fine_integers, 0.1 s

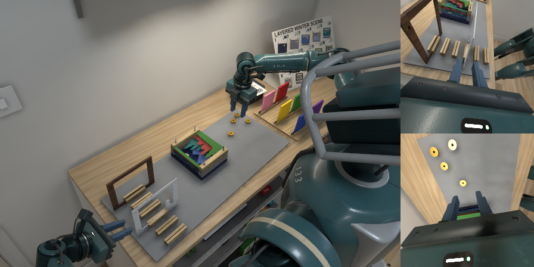R 504 -267 952, 1 1 -100, -100 4 -1, 40. L 448 324 903, -2 -88 -48, -100 3 -1, 24. Base. Camera 9 515 1694, 48 -55 -69, -73 -68 3
50367,-26728,95157,-21692,22589,17,3975,44764,32406,90313,15384,-15916,9202,2352,0,0,0

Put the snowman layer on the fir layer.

50357,-26710,95156,-21695,22590,13,3975,44767,32294,90258,15383,-15915,9202,2352,0,0,0
